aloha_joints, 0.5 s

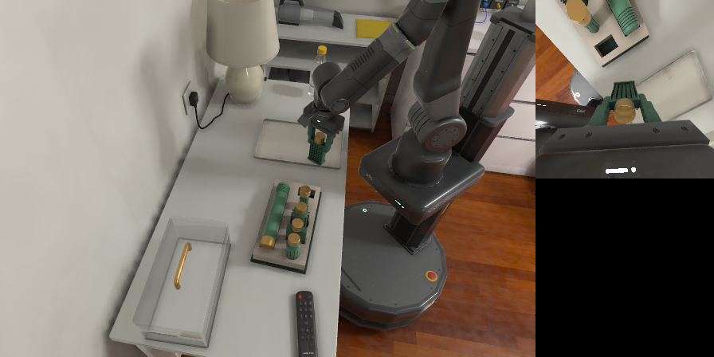R joints 27 20 120 -1 40 -41, 294 -194 155, -1 -1 -100, 27 -96 1, 49. Torso joints 445. Base. Camera 866 370 945, -36 -52 -77, -83 56 1
[0.465, 0.355, 2.090, -0.021, 0.700, -0.721, 0.44, 0.445, 0.000, 0.000, 0.000]

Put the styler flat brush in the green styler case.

[0.277, 0.405, 2.023, -0.012, 0.717, -0.912, 0.35, 0.445, 0.000, 0.000, 0.000]
